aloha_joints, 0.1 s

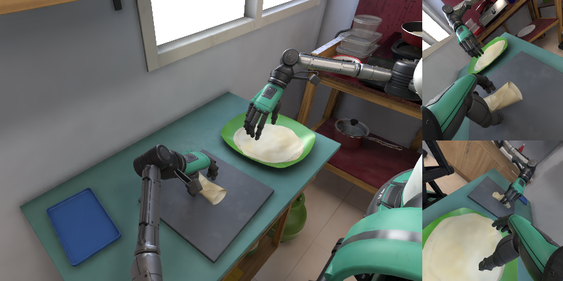R joints 68 60 -60 94 108 -76 -63, 488 -222 77, 0 0 -100, 1 100 0, 88, tips 14 -4 125, 21 99 126, 4 99 126, -13 99 122, -27 97 106. L joints 61 40 -59 91 98 -65 -54, 502 59 34, 0 -15 -99, -2 99 -15, 56, tips 15 -12 124, 23 -83 125, 6 -83 125, -10 -40 65, -21 -39 58. Torso joints 229. Base. Camera 150 411 611, 51 -57 -65, -74 -67 0
[1.069, 0.699, -1.024, 1.582, 1.714, -1.138, -0.941, 0.58, 0.015, -0.012, 0.124, 0.023, -0.083, 0.125, 0.006, -0.083, 0.125, -0.010, -0.040, 0.065, -0.021, -0.039, 0.058, 1.190, 1.053, -1.047, 1.643, 1.893, -1.328, -1.101, 0.92, 0.014, -0.004, 0.125, 0.021, 0.099, 0.126, 0.004, 0.099, 0.126, -0.013, 0.099, 0.122, -0.027, 0.097, 0.106, 0.229, 0.000, 0.000, 0.000]

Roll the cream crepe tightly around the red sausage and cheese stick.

[1.053, 0.702, -1.010, 1.578, 1.735, -1.129, -0.965, 0.56, 0.015, -0.014, 0.124, 0.023, -0.081, 0.125, 0.006, -0.082, 0.125, -0.010, -0.040, 0.066, -0.021, -0.039, 0.059, 1.190, 1.054, -1.047, 1.643, 1.893, -1.328, -1.101, 0.92, 0.015, -0.004, 0.125, 0.021, 0.099, 0.126, 0.004, 0.099, 0.126, -0.013, 0.099, 0.122, -0.028, 0.099, 0.105, 0.229, 0.000, 0.000, 0.000]
